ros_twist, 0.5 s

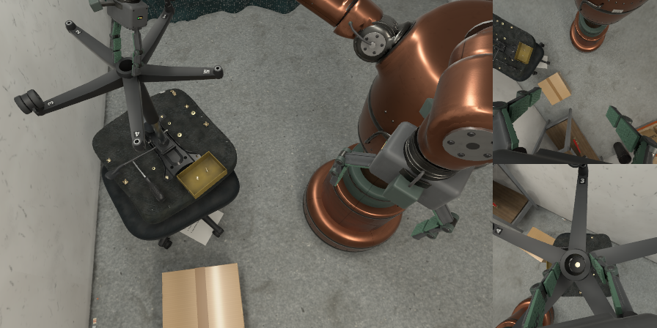R 499 -802 1095, 42 -1 -91, -1 -100 0, 71. L 554 -45 1304, 0 0 -100, 0 100 0, 138. Camera 819 -111 1817, -34 -26 -90, -61 79 0

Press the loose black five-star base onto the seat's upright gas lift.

right_twist: {linear: {x: -0.001, y: 0.002, z: -0.038}, angular: {x: 0.01, y: 0.00, z: 0.00}}
right_gripper: {position: 0.061}
left_twist: {linear: {x: 0.000, y: 0.000, z: 0.000}, angular: {x: 0.00, y: 0.00, z: 0.00}}
left_gripper: {position: 0.138}
